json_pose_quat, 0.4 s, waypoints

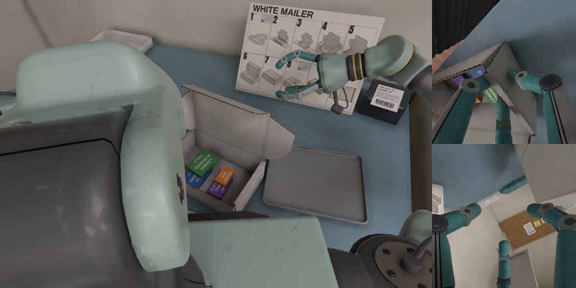R 554 -214 1081, 31 85 -42, -35 51 79, 72, tips 0 -44 147, 38 22 146, -38 22 146. L 448 104 920, -17 -26 -95, 52 80 -30, 3, tips 0 16 145, 5 -4 146, -5 -5 146. Base. Camera -13 -47 1511, 65 3 -76, -3 -100 -6
{"right": {"position": [0.554, -0.214, 1.081], "rotation": [0.227, -0.074, 0.839, 0.489], "gripper": 0.072, "thumb": [0.000, -0.044, 0.147], "index": [0.038, 0.022, 0.146], "middle": [-0.038, 0.022, 0.146]}, "left": {"position": [0.448, 0.104, 0.920], "rotation": [0.044, -0.280, -0.948, 0.148], "gripper": 0.003, "thumb": [0.000, 0.016, 0.145], "index": [0.005, -0.004, 0.146], "middle": [-0.005, -0.005, 0.146]}, "base": [0.000, 0.000, 0.000]}

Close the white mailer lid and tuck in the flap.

{"right": {"position": [0.554, -0.219, 1.106]}, "left": {"position": [0.454, 0.109, 0.922], "rotation": [0.025, -0.176, -0.972, 0.155], "gripper": 0.026, "thumb": [0.000, -0.008, 0.131], "index": [-0.025, 0.014, 0.119], "middle": [0.022, 0.013, 0.120]}, "base": [0.000, -0.001, 0.000]}
